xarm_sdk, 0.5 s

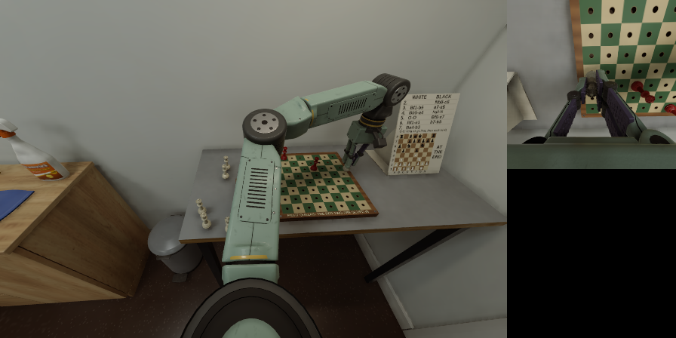R 697 -369 88, 0 0 -100, 0 100 0, 14. Base. Camera 239 -2 487, 73 -2 -68, -3 -100 0
arm.set_servo_cartesian([697.1, -369.4, 88.0, 179.8, -0.3, -179.8])
arm.set_gripper_position(100)
base.move(0.0, 0.0, 0.0)

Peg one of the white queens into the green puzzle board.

arm.set_servo_cartesian([697.7, -369.1, 80.9, 179.8, -0.3, -179.7])
arm.set_gripper_position(65)
